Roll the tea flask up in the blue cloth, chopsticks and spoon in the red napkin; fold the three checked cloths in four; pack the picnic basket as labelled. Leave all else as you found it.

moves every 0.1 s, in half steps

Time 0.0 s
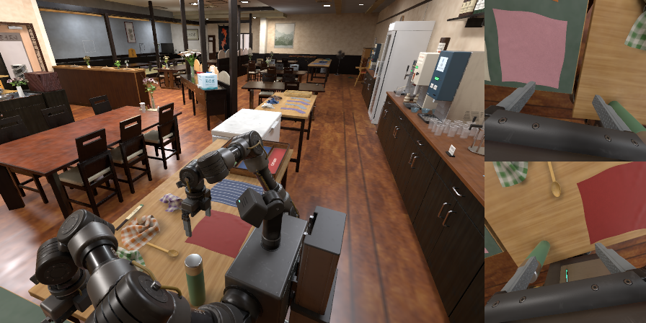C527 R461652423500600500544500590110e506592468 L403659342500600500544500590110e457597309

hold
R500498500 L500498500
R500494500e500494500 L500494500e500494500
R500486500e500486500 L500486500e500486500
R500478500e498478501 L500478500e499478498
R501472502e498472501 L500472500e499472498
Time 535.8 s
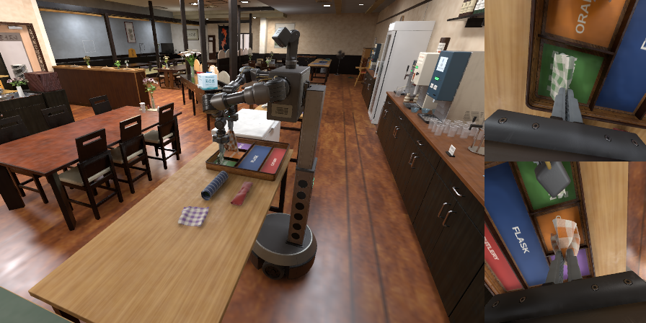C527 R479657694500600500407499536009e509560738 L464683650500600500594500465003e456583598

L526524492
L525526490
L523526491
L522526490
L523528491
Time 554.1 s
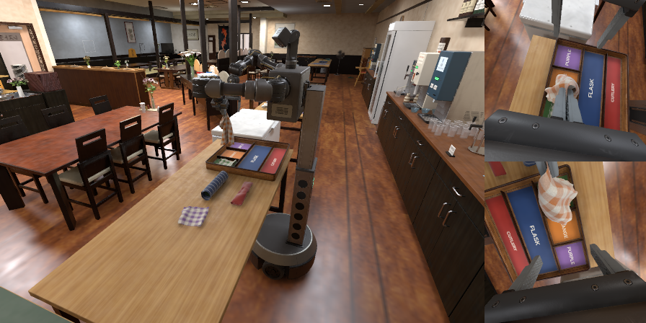C527 R483621701494599487407500536099e526532753 L469619670519584550593500464002e448555574

R514530531483500507500 L474498438480500506500
R514526527485502506500 L480498449485502506500e503466486
R511518519491502504500 L486498466488502503500
R506510508 L493498483
R501504502498500501500
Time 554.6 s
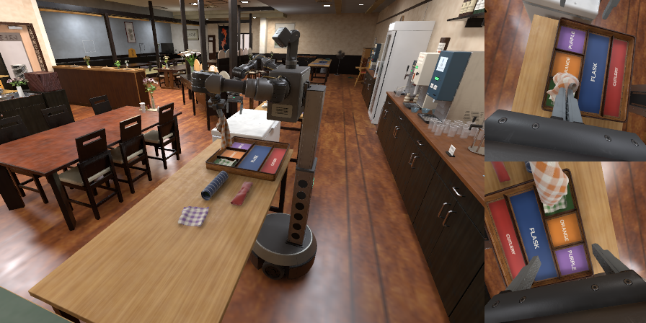C527 R485627707490597476407500537099e534539763 L464618659516590539593499463002e449548570

hold
hold
hold
hold
R501498502
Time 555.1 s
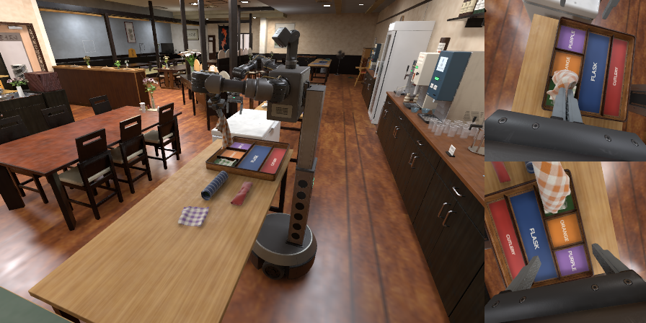C527 R485627707490597476407500537099e534540764 L464618659516590539593499463002e449548570

L501498502
hold
R500500500
hold
hold
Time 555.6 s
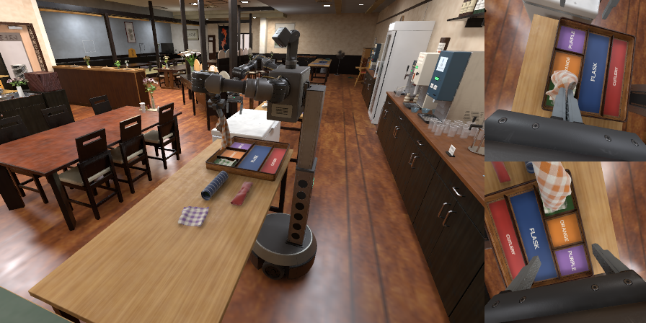C527 R485627707490597476407500537099e535540764 L464618659516590539593499463002e449548571

hold
hold
hold
hold
hold
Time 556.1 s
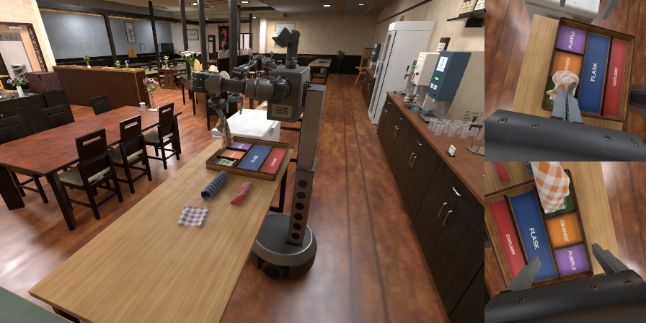C527 R485627707490597476407500537099e535540764 L464618659516590539593499463002e449548571

hold
hold
hold
hold
hold
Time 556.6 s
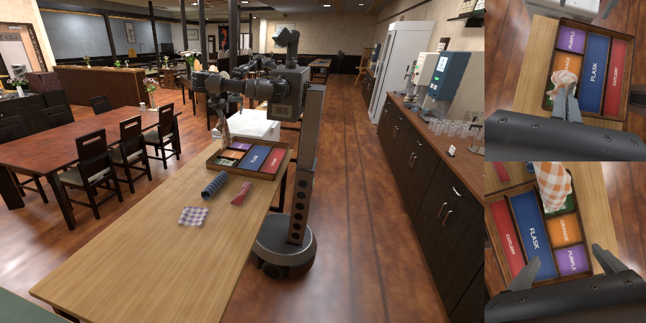C527 R485627707490597476407500537099e535540764 L464618659516590539593499463002e449548571

hold
hold
hold
hold
hold
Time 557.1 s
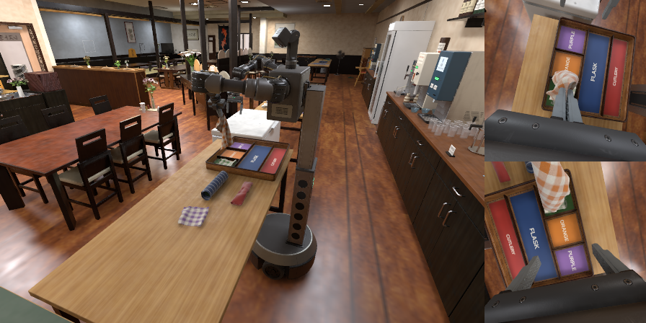C527 R485627707490597476407500537099e535540764 L464618659516590539593499463002e449548571

hold
hold
R498514489502504499504 L497498485498500501500
R496528476505510497500 L492494467
R494546458507518493500e449518464 L483492444497500502500
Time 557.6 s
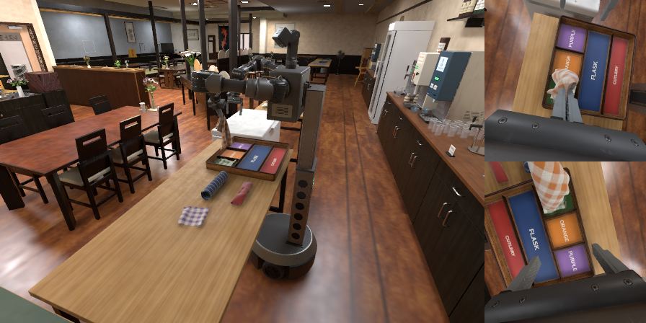C527 R485630705490597478408500540101e532541762 L464618656516591539593500463002e449548568

R490558449509524492500e439526452 L479490427495500503500
R489566445510526493500e434536446 L477488419494500502500
R491566448510526493500e438540441 L478488421494500502500
R494566448510526493500 L480490421494500502500
R495568450510526493500 L482492423494500502500
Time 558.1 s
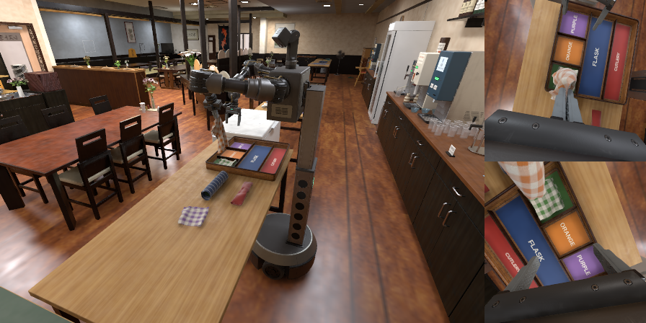C527 R483647692494599488420502559103e516550747 L458615637514593535593500463002e451545551

R492564445508524494500 L482488423494500502500
R490566442510526493505 L482490423494500502500
R490564442510526493500 L482490423494500502500
R491564444510524493500 L482490427494500502500e519486446
R494554456508520494497 L486492440e518486456
